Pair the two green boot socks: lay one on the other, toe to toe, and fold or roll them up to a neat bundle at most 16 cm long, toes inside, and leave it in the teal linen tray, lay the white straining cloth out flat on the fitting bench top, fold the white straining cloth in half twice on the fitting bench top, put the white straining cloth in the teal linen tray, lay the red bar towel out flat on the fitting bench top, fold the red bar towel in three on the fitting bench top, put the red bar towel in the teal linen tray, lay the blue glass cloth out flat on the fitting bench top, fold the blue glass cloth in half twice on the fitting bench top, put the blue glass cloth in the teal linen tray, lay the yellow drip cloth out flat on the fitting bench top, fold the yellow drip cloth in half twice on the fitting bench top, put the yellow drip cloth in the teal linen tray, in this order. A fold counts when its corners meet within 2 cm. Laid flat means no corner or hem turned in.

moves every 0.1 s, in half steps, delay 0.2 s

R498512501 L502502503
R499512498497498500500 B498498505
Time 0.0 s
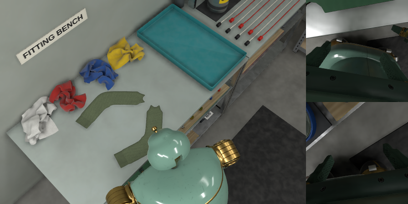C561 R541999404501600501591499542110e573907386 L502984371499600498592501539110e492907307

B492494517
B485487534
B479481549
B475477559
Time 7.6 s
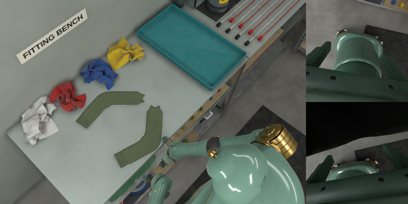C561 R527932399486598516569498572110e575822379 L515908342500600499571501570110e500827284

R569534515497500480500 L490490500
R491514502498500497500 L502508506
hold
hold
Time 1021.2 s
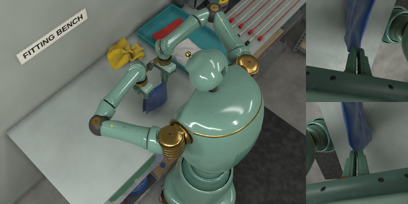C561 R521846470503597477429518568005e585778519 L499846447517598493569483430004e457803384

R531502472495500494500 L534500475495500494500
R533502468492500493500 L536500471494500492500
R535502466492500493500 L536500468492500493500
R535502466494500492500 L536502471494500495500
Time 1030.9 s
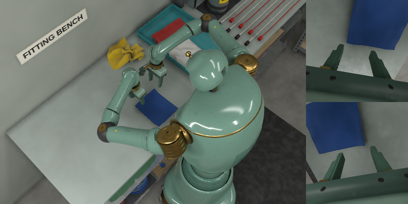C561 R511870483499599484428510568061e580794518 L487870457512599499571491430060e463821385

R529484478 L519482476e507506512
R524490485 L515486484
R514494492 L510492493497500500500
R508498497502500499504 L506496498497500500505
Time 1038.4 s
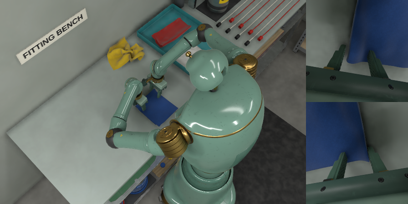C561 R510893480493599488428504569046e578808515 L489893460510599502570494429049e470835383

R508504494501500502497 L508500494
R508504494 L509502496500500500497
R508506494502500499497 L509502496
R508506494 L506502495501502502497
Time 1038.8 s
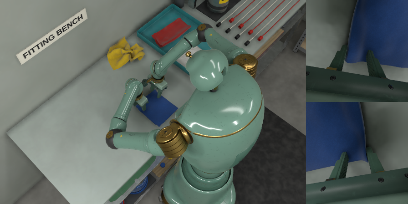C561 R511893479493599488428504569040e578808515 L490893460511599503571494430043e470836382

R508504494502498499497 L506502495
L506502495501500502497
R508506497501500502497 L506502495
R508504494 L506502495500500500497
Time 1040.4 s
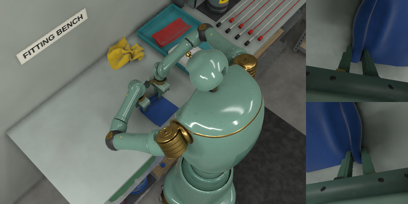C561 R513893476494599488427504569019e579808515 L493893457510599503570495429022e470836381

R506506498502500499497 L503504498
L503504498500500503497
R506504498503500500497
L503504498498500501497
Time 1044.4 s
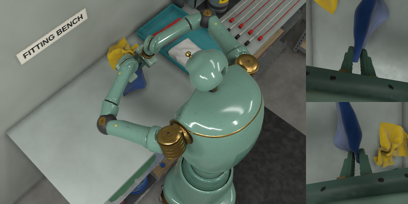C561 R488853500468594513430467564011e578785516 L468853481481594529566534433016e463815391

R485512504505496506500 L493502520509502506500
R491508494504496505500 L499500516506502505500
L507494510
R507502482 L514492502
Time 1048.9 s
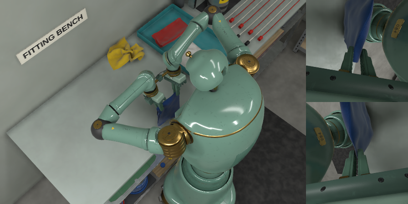C561 R536852455515593468432534565006e584782519 L515853435530594484567468433016e458811383

R467524530 L470520527
R470520530 L472518529
R472518526 L476518531
R477518522 L479516528
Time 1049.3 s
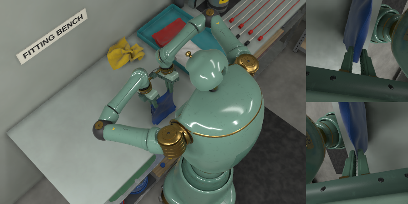C561 R528857462516593467432534565006e582786518 L507858442530594483566467433016e460813384

R480514517 L484510522
R487510512 L491506514
L499504508
L502500503
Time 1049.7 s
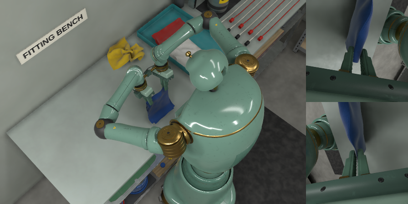C561 R522860468516593467432534565006e580789518 L502861448530594483566467433016e461815386

hold
hold
hold
hold
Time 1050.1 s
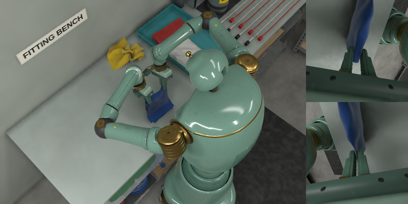C561 R521861469515593467432534565006e580789518 L501861449530594484567467433016e461815386

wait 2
R501506502 L501506502
R498510504 L498512504
R495516506501498502500 L495516506501500502500
R493520508 L490520510502500503500
R493522510 L488522514502502503500
R491524512503498500500 L488522517504502502500
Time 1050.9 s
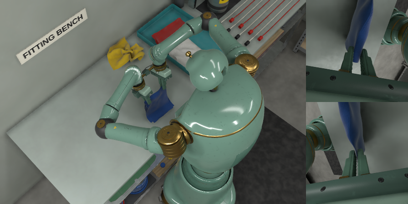C561 R520863470515593468431533565006e580791517 L500863450530594484567467433016e461816386

R486526511504498502500 L486522518
R484526509 L486522515502502503500
R487524510501498502500 L490522513502502503500
R492524509 L492520513505502504500e526526535
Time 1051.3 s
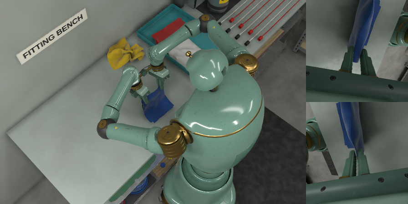C561 R517868473515594469431532565006e578794516 L496868454529595485567469432016e463819387

R492526506502496503500 L494520515
R492526506 L492520516505504504500
R491526504502496503500 L493518518
R491524502502496503500 L495518516506504505500
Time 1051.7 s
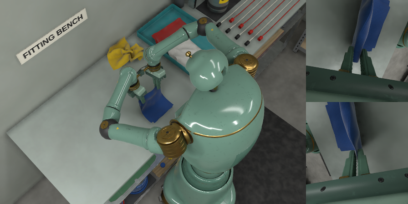C561 R513873477514594470430531565006e576798515 L492874457528595486567471432016e465823389

R493522500504494505500 L496518518508504507500
R495524496504494505500 L497518520509504506500
R495526496504494505500 L500518520508506504500
R492526493 L500518517508506504500
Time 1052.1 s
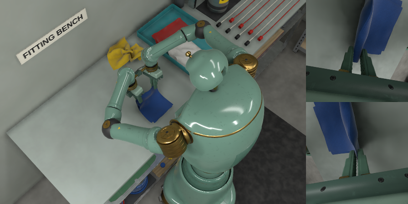C561 R509879481511595471430528565006e574802514 L488879461525596488568474431016e467825391

R493524490501492504500 L500514517509506506500
R494522489502492506500 L503512518509506506500
R498522487502492506500 L507512520510506503500
R499518486 L509510518510508503500
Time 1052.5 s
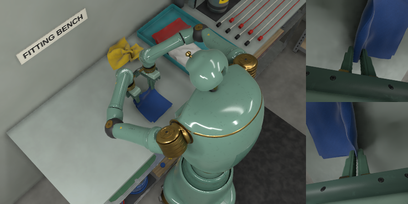C561 R505885484509596474429525566006e572806512 L484885465522597491568477431016e470828392

R502512483500492503500 L512502516510508503500
R506506478500490503500 L517494512508508504500
R511500472 L523488510
hold
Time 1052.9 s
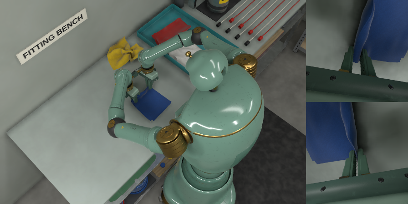C561 R502890488507597475429522567006e571809510 L481890468521598493569480430016e472830394

R514496465
hold
hold
R511494464500490503514 L526480508508508501500
R508494467502490506528 L523478510512508503518
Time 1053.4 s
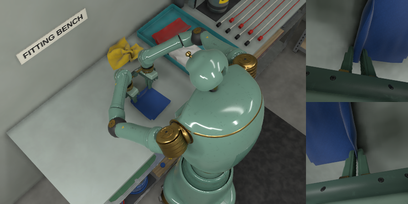C561 R501890489506597476429521567006e571809510 L480891469520598493569481431016e473831395

R506494471505490506500 L522478513514510505500
R502492473506490508507e468512474 L522476513513508508517
R501490474506490508500 L520476513514508509500
R501490474504492509503 L516478511513508508500
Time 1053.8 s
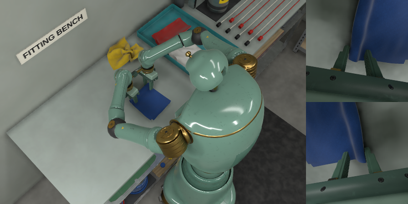C561 R500890489503598480428516568041e571809510 L479891470517598496570485430042e472831394

R505490474503492508500 L517480510512506506500
R509492476504492505500 L520480507
L522482506507508502500
L521484504506508501505
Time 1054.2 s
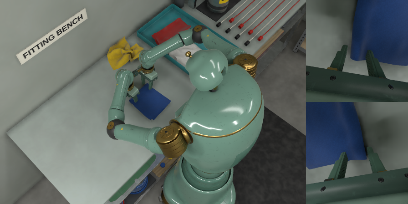C561 R498889491497599484427509568044e572806511 L478889471512599502571493430042e471831392

hold
hold
L524484505506506501497
hold
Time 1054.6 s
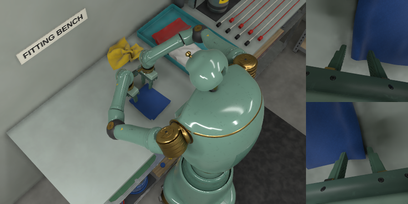C561 R498889491497599485427508568044e572806511 L478889471512599502571493429047e471831392

hold
hold
R513488470497492500504 L522476503
R514478472497492500503 L521466504506508501504
R514466472 L521458504
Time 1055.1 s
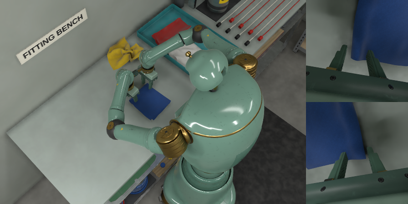C561 R498889491497599485427508568044e572806511 L478889471511599502571493430044e471831392

R516460471497492500503 L521452502503508500500
R517458470 L522448496
R522460469498492497506 L525446494503508500506
R526458465 L529448488500508500500
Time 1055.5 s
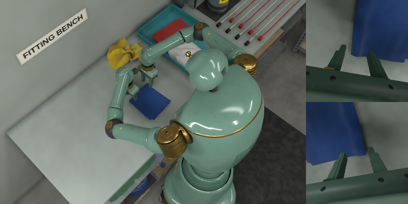C561 R499883491497599485428508569047e573803513 L478884471511599502571493430048e470828392

R531458464498492497503 L531452482499506498503
R536460465496494495500 L534454475
R542464463498494494503 L536454468499506498500
R546468465499494496500 L535458466499506498500
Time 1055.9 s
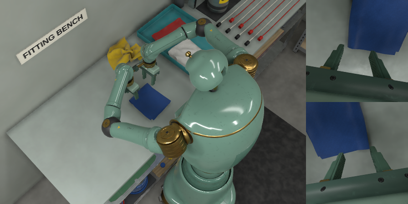C561 R501875489498599484428510568056e575797515 L479875468512599499571491430057e466823391

R546474468498496497500 L533466468499506498503
R538484471498496497500 L532474473
R529490476e480508490 L530482480500504500500
R518494481500496497500 L520490487
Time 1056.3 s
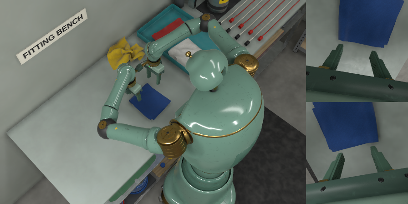C561 R509868486500598483428512568059e580793517 L483868461513599497570489430060e463819387

R510498487500498497504
hold
R508502491 L510496500
R508500491500498500497
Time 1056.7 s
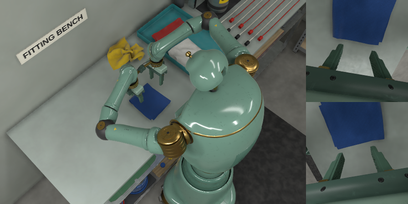C561 R511866483502598482428514568061e580790518 L485866458513599497570488430060e462818386

hold
R507500492
hold
hold
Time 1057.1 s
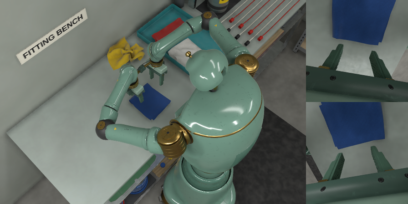C561 R512866483502598482428514568060e580790518 L486866459513599497570488429060e462818386

hold
R509502488501498502497 L514498492500502500503
R512504483 L522498486501500502497
R517506480501498504497 L530502480501500502497
R520508477502500506497 L535506474501500502497
R523512478502500506497 L538510471e513526508
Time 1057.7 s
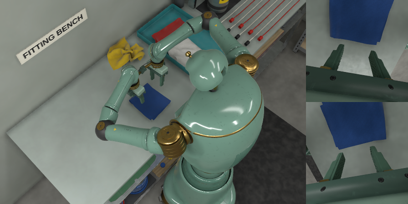C561 R512866482501598483428513568055e581790518 L488866457513599497570488430057e461818385

R522514476504500505497 L540514470501500504497
R520518477504500505497 L541520472
R520524477502500506497 L538522474500500503497
R518526477502500506497 L535524474500500503500
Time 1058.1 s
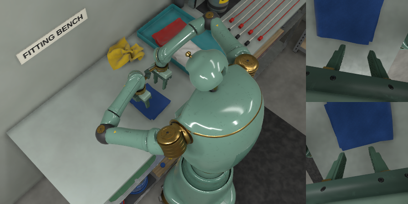C561 R516869477497599484427509568049e583791519 L495869451511599497571490430050e461820382

R516526475503500508497 L534526475500500503497
R516526475503500508497 L534528475500500503500
R516528478504500505497 L532526479500500503497
R513530480504500505497 L531528482500500503500e520532507
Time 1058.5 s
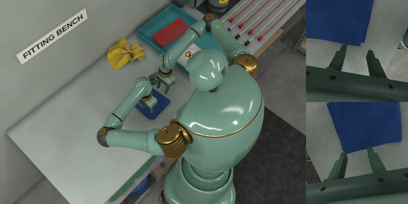C561 R519874473491599485427504568043e584795520 L502875445510599497571491430044e462824380

R510532480502500506497 L531530484500500503497
R511530482501500504497 L528534484
R512532483501500502497 L525538486500500503497
R512534483503500500497 L519538488
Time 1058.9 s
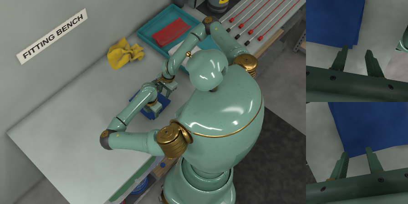C561 R521880469487598486427500568037e584800519 L508881441509600497571492430038e465829379

R511536484503500500497 L516536491501500502497
R509532488500500500497 L512528493
R507524492500500500497 L511520494
R508514494502500499497 L508512497
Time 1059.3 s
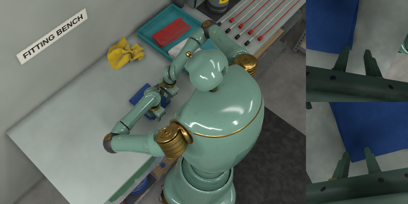C561 R523887467487598487427499568031e584805518 L511888439508600498571493430032e468835377

R506504495502500499497
R505502496500500500497
R505502496500498500497 L504500499498500501503
R506502498502498499497
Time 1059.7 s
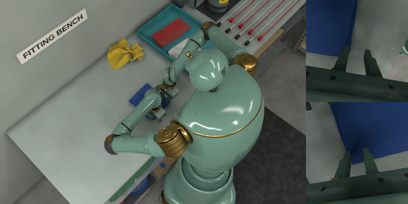C561 R523889466487598487427500569025e583807517 L511890439508600498571493430032e469836377

R505502496502500499497 L503500498500500500497
R505502496502500499497
R505502496500500500497
R506502498501500502497
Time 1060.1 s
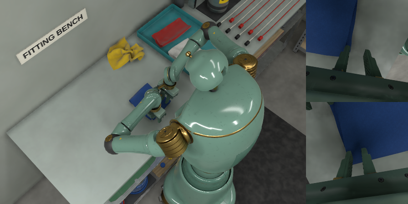C561 R523889466487598487427500568019e584807517 L511890439508600498571492430031e469836377

R506502498503500500497 L504502499
R506502495502500499497
R505502494500500497497 L504502499500502503503
R505502496502500499497
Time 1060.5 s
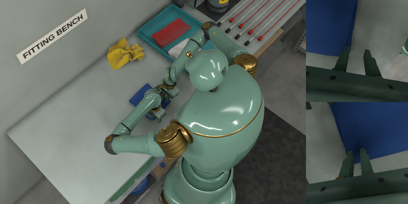C561 R523889466486598487427499568013e584807518 L511890439509600498571492430031e469836376

R506502498500500500497 L503500498498500501497
L505500496
R505504496 L509502498
L510506497501502502500
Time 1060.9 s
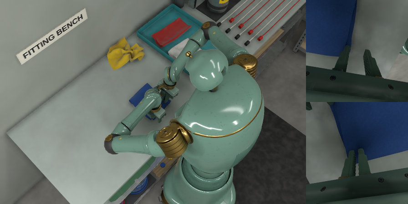C561 R523889466487598486427500569008e584807518 L511890439508600497571492430031e469836377

L509508496
L508510494
R505502496502498499503 L508512497500500503503
R505502496502498499503 L506514498
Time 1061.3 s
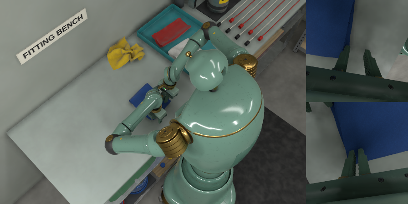C561 R523889466487598486427500569008e584807518 L513891439508600498570493429031e469837377

R505502496503500500497 L504512499
R505502496500500500500 L503498498500500500497
hold
hold
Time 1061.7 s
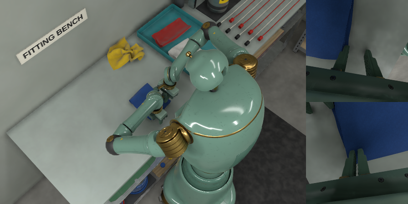C561 R523889466486598487427499568006e584807518 L513893438507600498570494429034e470838377

hold
hold
hold
hold
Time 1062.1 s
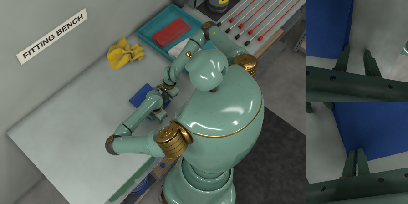C561 R523889466487598486427500568006e584807518 L513893438508600498570493429031e470838376

L503504498
L504506499
L506508498
L505508496
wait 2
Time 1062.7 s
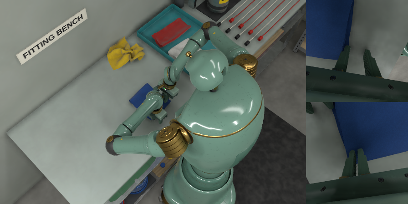C561 R523889466487598486427500568006e584807518 L513893439507600498571494429031e470838376

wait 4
R506504495
R506506495502500499500
R506510495503500498500
R506512495
R506514495
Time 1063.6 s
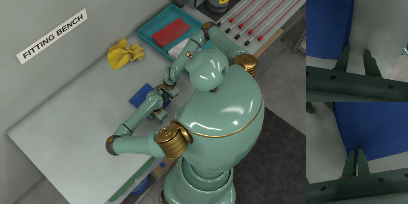C561 R523889466487598486427500568006e584808518 L513893439507600499571494429031e470838376

R506514495502500499500
R506514495
R505512496
R505500496
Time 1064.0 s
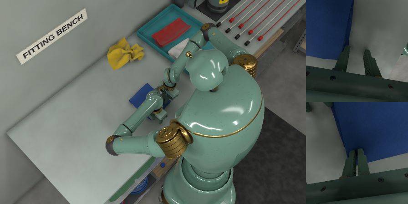C561 R523892466487598487427500568006e583809517 L513893439507600499571494429031e470838376

R505500496
hold
hold
hold
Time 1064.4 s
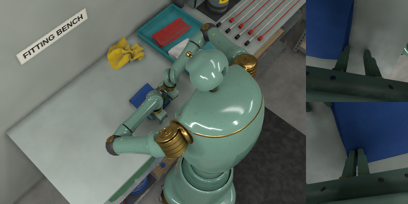C561 R523892466487598487427500568006e583809517 L513893439507600499571494429031e470838376

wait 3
R505504496
R506504498
R508504501
R510506503
R510506503
R510504503
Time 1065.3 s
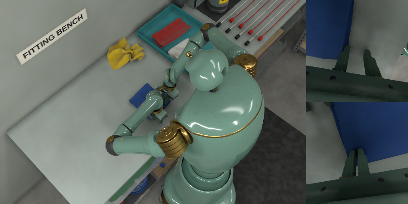C561 R524892466487598487427500568006e584809517 L513893439507600499570494429031e470838376

R508504504
R508506504
R508506504
R510506503
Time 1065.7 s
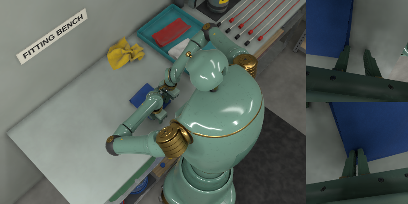C561 R524892467487598487427500568006e585809518 L513893439507600499570494429031e470838376

R511504504
hold
hold
hold
